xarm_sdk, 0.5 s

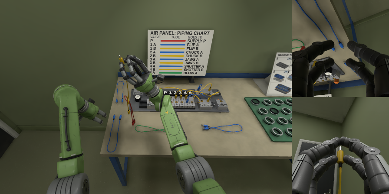R 594 74 446, 17 61 77, 94 -33 6, 0, tips 18 -6 147, 18 6 148, -18 12 147, -18 -12 146. L 552 245 143, 32 -16 -94, 45 89 0, 21, tips 18 19 147, 18 -18 147, -18 -19 147, -18 18 147. Base. Head 0 46. Camera 115 1 743, 70 0 -72, 0 -100 0
right.set_servo_cartesian([594.2, 74.3, 445.5, 4.1, -39.3, -112.2])
right.set_gripper_position(0)
right.move_thumb(18.1, -5.6, 147.5)
right.move_index(18.4, 5.7, 148.3)
right.move_middle(-18.4, 11.8, 146.9)
right.move_ring(-18.4, -12.5, 146.4)
left.set_servo_cartesian([551.6, 245.1, 142.9, 179.8, 20.8, 153.4])
left.set_gripper_position(143)
left.move_thumb(18.3, 18.8, 146.9)
left.move_index(18.4, -18.4, 146.8)
left.move_middle(-18.4, -18.6, 146.7)
left.move_ring(-18.4, 18.4, 146.7)
base.move(0.0, 0.0, 0.0)
head.move(0.0, 45.7)

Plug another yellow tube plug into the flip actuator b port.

right.set_servo_cartesian([599.6, 77.4, 437.6, 4.1, -41.0, -110.6])
right.move_thumb(18.1, 0.5, 144.7)
right.move_index(18.4, -5.6, 143.4)
right.move_middle(-18.4, 3.4, 143.9)
right.move_ring(-18.4, -4.6, 143.6)
left.set_servo_cartesian([529.5, 209.8, 118.9, 179.9, 22.8, 152.3])
left.set_gripper_position(146)
left.move_thumb(18.3, 19.0, 146.9)
left.move_index(18.4, -18.8, 146.9)
left.move_middle(-18.4, -18.2, 146.8)
left.move_ring(-18.4, 19.0, 146.8)
